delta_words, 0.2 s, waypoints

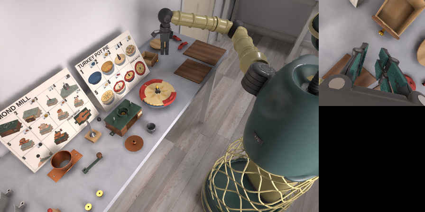R 33 841 1214, 0 100 0, 4 1 100, 28. Base. Camera 1822, 0 75 66, 100 0 0

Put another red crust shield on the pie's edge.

R right 10 away 40 tipaway 0 B500500500
